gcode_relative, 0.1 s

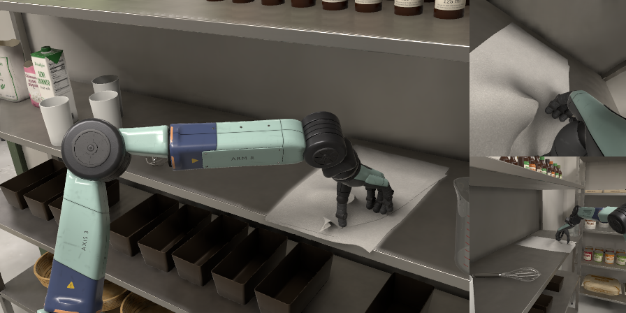R 600 206 17, 0 -1 -100, 89 45 0, 70, tips 15 4 125, 21 89 125, 4 89 125, -13 90 121, -28 91 109. Camera 245 -662 640, 12 88 -46, 98 -17 -8

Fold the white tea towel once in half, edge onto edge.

G91 G1 X0.0 Y0.0 Z0.6 A0.0 B0.4 C0.2 S69.3
